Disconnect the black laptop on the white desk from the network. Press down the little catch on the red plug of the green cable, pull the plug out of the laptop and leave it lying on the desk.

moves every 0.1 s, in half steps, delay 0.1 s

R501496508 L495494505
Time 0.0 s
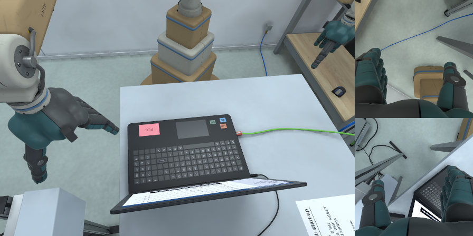C558 R445614301500600501559499580156t500404681i543593684m514593684r486593684l457593684e446539384 L698665459500600500440500420156t500597680i543407683m514407683r486407683l457407683e634575508

R499490508 L495490505e499482490
R499476508e509494495 L495476505e501470492
R499460508e507478495 L495460505e501454492
R499446508e509468495 L495446505e499452496
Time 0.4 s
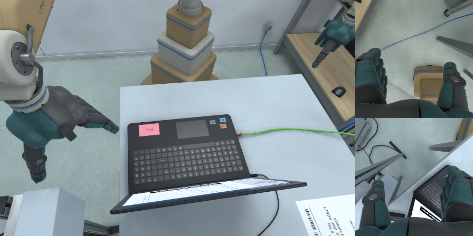C558 R445610300500600501559500580156t500404681i543593684m514593684r486593684l457593684e446536384 L698661459500600500440500420156t500597680i543407683m514407683r486407683l457407683e634572508

R499448510e509470495 L493446507e499452496
R499456508e509474495 L493454507e501444490
R501458508e511476495 L495458505e502438486
R501460508e511476495 L495458505e502440486
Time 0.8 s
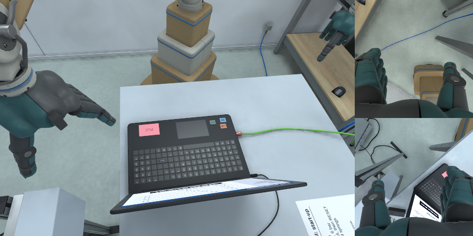C558 R445600301500600501559500580156t500404681i543593684m514593684r486593684l457593684e446527384 L698651459500600500440500420156t500597680i543407683m514407683r486407683l457407683e634563509

R499458508e509476495 L493458507e502444488
R499460510e511476495 L493458507e499444490
R499462510e511476493 L493462507e505420476
R499472508e513484494 L493470507e506418473
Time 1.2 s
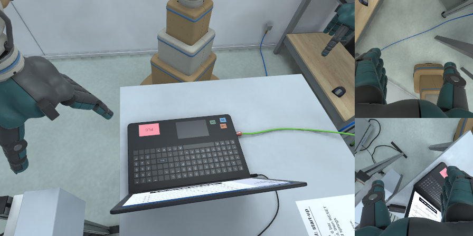C558 R445592301500600501559499580156t500404681i543593684m514593684r486593684l457593684e446520384 L698644459500600500440500420156t500597680i543407683m514407683r486407683l457407683e635551507

hold
hold
L493496507
hold
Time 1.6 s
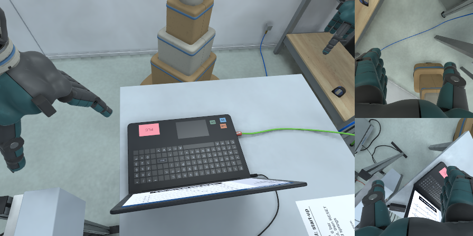C558 R445591300500600501559499580156t500404681i543593684m514593684r486593684l457593684e446518384 L698642459500600500440500420156t500597680i543407683m514407683r486407683l457407683e635546505

hold
R510496515500496500500
R523500521500492500500
R539504525500486498500
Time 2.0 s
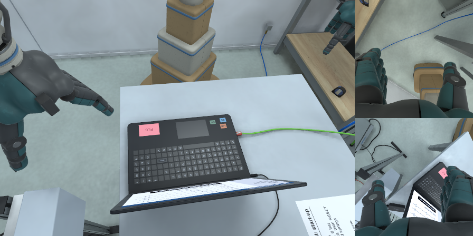C558 R447592302500600501557499582156t500404681i543593684m514593684r486593684l457593684e445517385 L698642459500600500440500420156t500597680i543407683m514407683r486407683l457407683e635546505

R549506529500482498500
R560510534502478498500
R567514539504476497500
R577516542504472497500
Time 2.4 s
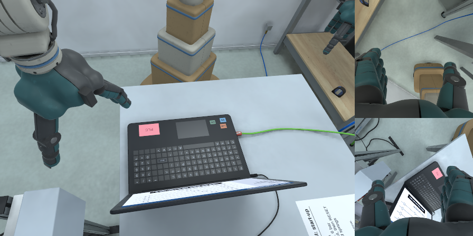C558 R460596308500600503543497590156t500404681i543593684m514593684r486593684l457593684e442515387 L698642459500600500440500420156t500597680i543407683m514407683r486407683l457407683e635545505

R585520545504468497500
R592524549504466497500
R596528549504466497500
R600532552506464497500
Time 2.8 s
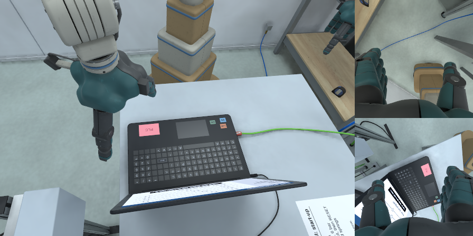C558 R480602317500600506520494598156t500404681i543593684m514593684r486593684l457593684e442521387 L698642459500600500440501420156t500597680i543407683m514407683r486407683l457407683e635545505

R606536552506462497500 Le494506501
R608540553506462499500
R608542553506462499500
R608544555506462499500
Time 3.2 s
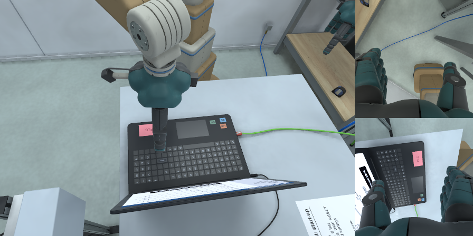C558 R503611327498599511491489599156t500404681i543593684m514593684r486593684l457593684e452540385 L698642459500600500440501420156t500597680i543407683m514407683r486407683l457407683e635546505

R608544553506462501500
R604544552504464501500
R602546550504464501500 Le496504501
R595546547504466501500
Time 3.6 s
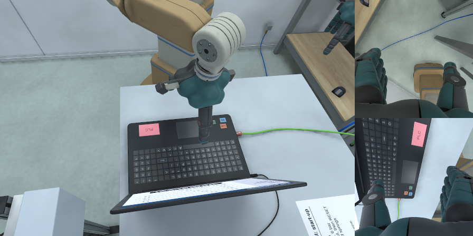C558 R526622337494599514463485592156t500404681i543593684m514593684r486593684l457593684e470560387 L698642459501600500440501420156t500597680i543407683m514407683r486407683l457407683e635546506

R591544546504468503500
R583542541504472503500
R576538538504474503500
R564534535502478502500
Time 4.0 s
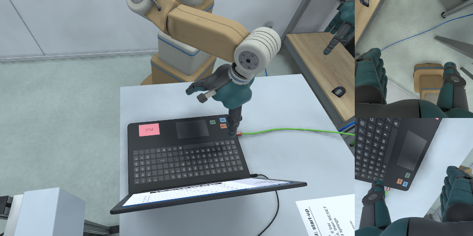C558 R544632346489598516444481581156t500404681i543593684m514593684r486593684l457593684e491572393 L698642459500600500440501420156t500597680i543407683m514407683r486407683l457407683e635546505

R555530529500480500500
R543522524500484500500
R532516518500490500500 Le497506504
R517506510500494500500
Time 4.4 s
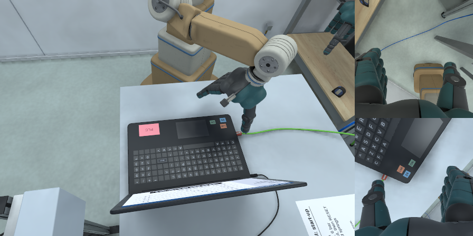C558 R555638350486598515435479573156t500404681i543593684m514593684r486593684l457593684e502577397 L698642458500600500440501420156t500597680i543407683m514407683r486407683l457407683e635546505

hold
hold
hold
hold
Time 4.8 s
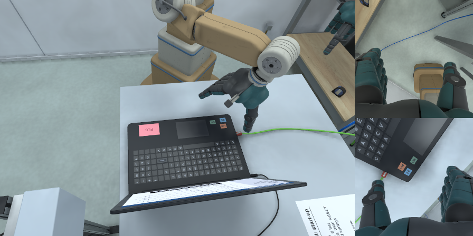C558 R555638351486598515434479572156t500404681i543593684m514593684r486593684l457593684e502577397 L698642458500600500440501420156t500597680i543407683m514407683r486407683l457407683e635547506

L489492511
R499494504
R499492506
hold
hold
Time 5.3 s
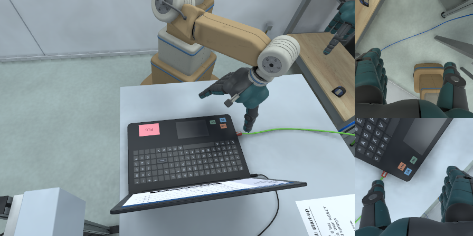C558 R555638351486598515434479572156t500404681i543593684m514593684r486593684l457593684e502577397 L698642459500600500440500420156t500597680i543407683m514407683r486407683l457407683e635547506

R498496502
hold
R498496502
R496498501
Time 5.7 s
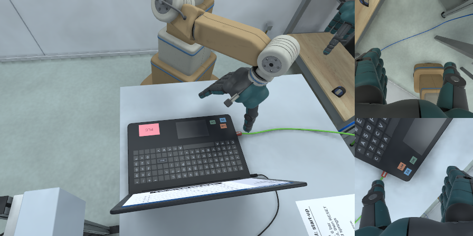C558 R555638351486598515434479572156t500404681i543593684m514593684r486593684l457593684e502577397 L698642459500600500440500420156t500597680i543407683m514407683r486407683l457407683e635547506

R492500501
R490500501
R490500501
R492502501
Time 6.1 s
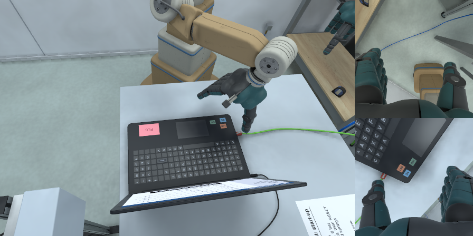C558 R553639350486598515434479572156t500404681i543593684m514593684r486593684l457593684e501577397 L698642459500600500440500420156t500597680i543407683m514407683r486407683l457407683e635547506

R492502501
R492500501
R492500501
R492502501
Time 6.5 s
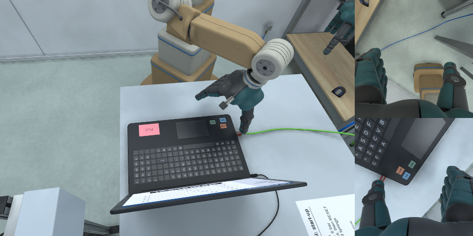C558 R552640350486598515434479572156t500404681i543593684m514593684r486593684l457593684e499577397 L698642459500600500440500420156t500597680i543407683m514407683r486407683l457407683e635547506

R492502501
R492502501
R492502501
R494504501
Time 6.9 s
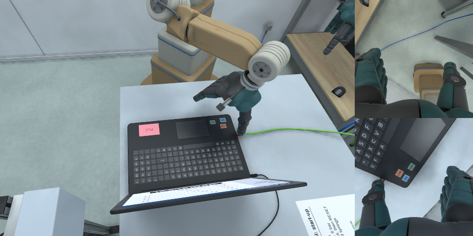C558 R550641349486598515434479572156t500404681i543593684m514593684r486593684l457593684e498577397 L698642459500600500440500420156t500597680i543407683m514407683r486407683l457407683e635547506

R496504501
R500504502
R501502504
R503502504
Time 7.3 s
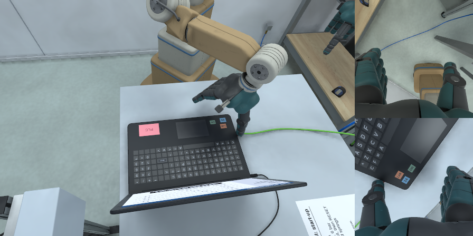C558 R550643349486598515434480572156t500404681i543593684m514593684r486593684l457593684e499577397 L698642459500600500440500420156t500597680i543407683m514407683r486407683l457407683e635547506

R503504504
R503504504
R497494504500500500500
R496492501t500499500
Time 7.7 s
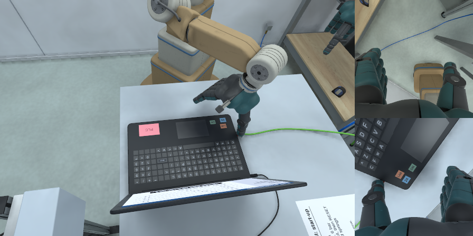C558 R551644349487598514434480573156t500404680i543593684m514593684r486593684l457593684e499578398 L698642459500600500440500420156t500597680i543407683m514407683r486407683l457407683e635547506

hold
hold
hold
hold
R501500504t500501500
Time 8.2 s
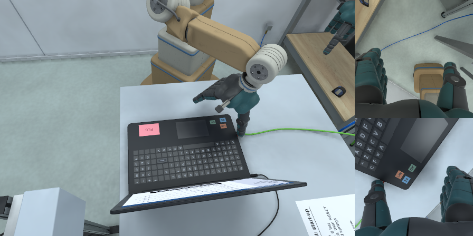C558 R550643349486598515434480573156t500403680i543593684m514593684r486593684l457593684e499578398 L698642459500600500440500420156t500597680i543407683m514407683r486407683l457407683e635547506

R503502504
R505500505
R505498505
R506496503
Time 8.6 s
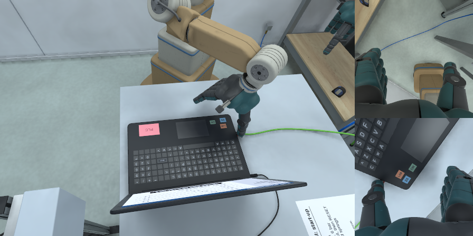C558 R551644349487598514434480573156t500403680i543593684m514593684r486593684l457593684e500578398 L698642459500600500440501420156t500597680i543407683m514407683r486407683l457407683e635547506

hold
hold
R499496504
hold
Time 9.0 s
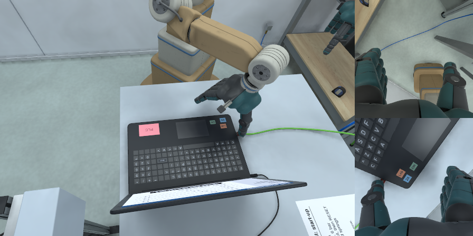C558 R552644349487598515434480573156t500404680i543593684m514593684r486593684l457593684e500578398 L698642459500600500440500420156t500597680i543407683m514407683r486407683l457407683e635547506

hold
R503496504
R507498505
hold
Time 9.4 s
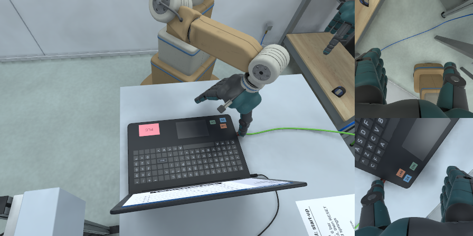C558 R553644350487598515434480573156t500404680i543593684m514593684r486593684l457593684e501578398 L698642459500600500440500420156t500597680i543407683m514407683r486407683l457407683e635547506

R503500504
R499502504
R495502505
R495502509
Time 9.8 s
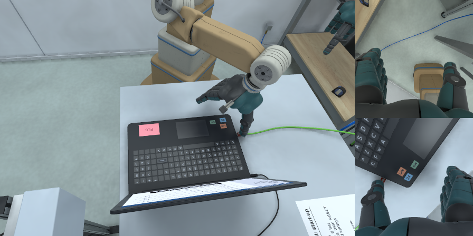C558 R553645350486598515434480573156t500404680i543593684m514593684r486593684l457593684e501578398 L698642459500600500440500420156t500597680i543407683m514407683r486407683l457407683e635547506

R496498512
R499496520
R498496528
R497498540t500501501
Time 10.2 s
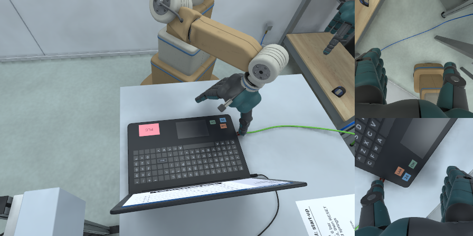C558 R553645353487598514434480573156t500403680i543593684m514593684r486593684l457593684e500580400 L698642459500600500440500420156t500597680i543407683m514407683r486407683l457407683e635547506

R495496550
R495496556
R495498556
R493498550
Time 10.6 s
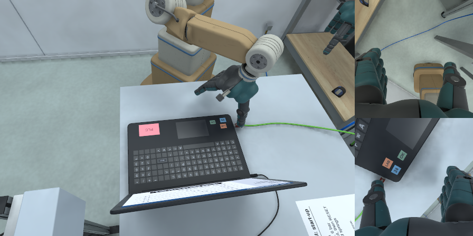C558 R552645363487598514434481573156t500403680i543593684m514593684r486593684l457593684e495585407 L698642459500600500440500420156t500597680i543407683m514407683r486407683l457407683e635547506

R494498544
R496496534t500502501
R497498522
R498498512
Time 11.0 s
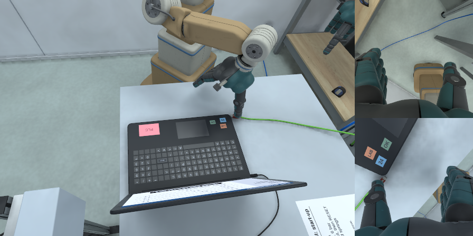C558 R551645371487598514434481573156t500403680i543593684m514593684r486593684l457593684e493588411 L698642459500600500440500420156t500597680i543407683m514407683r486407683l457407683e635547506

hold
Rt500502500
hold
hold
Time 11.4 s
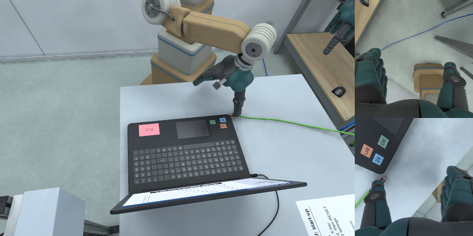C558 R551645371487598514434480573156t500404681i543593684m514593684r486593684l457593684e493588411 L698642459500600500440500420156t500597680i543407683m514407683r486407683l457407683e635547506

hold
hold
R500488502t500499500
R500478502
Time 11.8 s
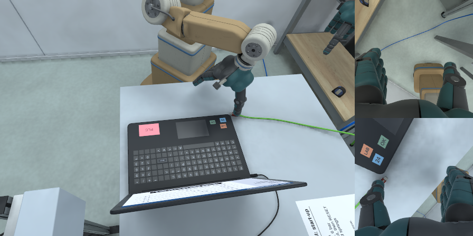C558 R551645371486598514434480573156t500405680i543593684m514593684r486593684l457593684e493588411 L698642459500600500440500420156t500597680i543407683m514407683r486407683l457407683e635547506

R500458502496500497500
R499438504493500493500
R496420501489500489500
R496410499488500484500
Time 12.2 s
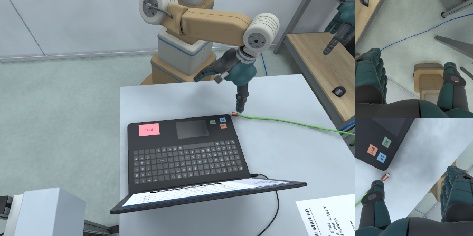C558 R551635372490599511433485573156t500403680i543593684m514593684r486593684l457593684e488586408 L698642459500600500440500420156t500597680i543407683m514407683r486407683l457407683e635547506

R496404499486500484500
R496408501488500486500
R499420504489498489500
R499438504491498493500
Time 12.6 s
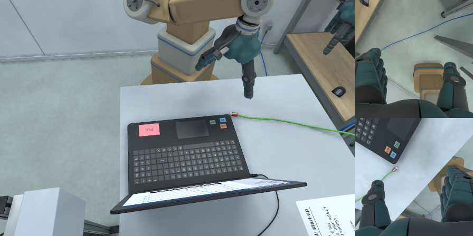C558 R551616371501600500433501574156t500403680i543593684m514593684r486593684l457593684e478579401 L698642459500600500440500420156t500597680i543407683m514407683r486407683l457407683e635547506

R499464504
R500484502500500498500
hold
R500496502500500500500
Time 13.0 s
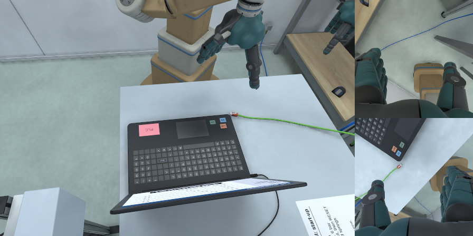C558 R551610371503600497432505573156t500403680i543593684m514593684r486593684l457593684e476576399 L698642459500600500440500420156t500597680i543407683m514407683r486407683l457407683e635547506

R499496504
R499496504
hold
hold
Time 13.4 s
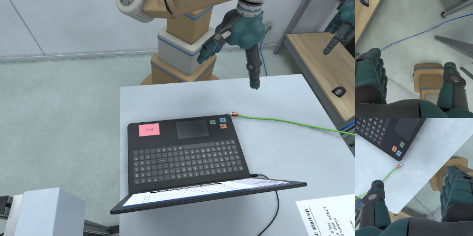C558 R551610371503600497432504573156t500403680i543593684m514593684r486593684l457593684e477577399 L698642459500600500440500420156t500597680i543407683m514407683r486407683l457407683e635547506

hold
hold
R499496504
hold
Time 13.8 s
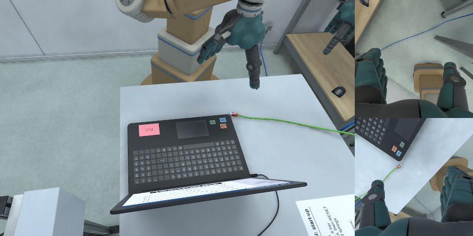C558 R551610371503600497432504573156t500403680i543593684m514593684r486593684l457593684e477577399 L698642459500600500440500420156t500597680i543407683m514407683r486407683l457407683e635547506

hold
hold
hold
hold
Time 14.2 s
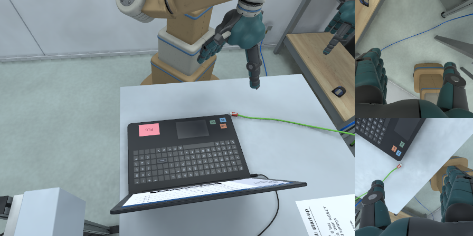C558 R551610371503600497432504573156t500403680i543593684m514593684r486593684l457593684e477577399 L698642459500600500440500420156t500597680i543407683m514407683r486407683l457407683e635547506

done
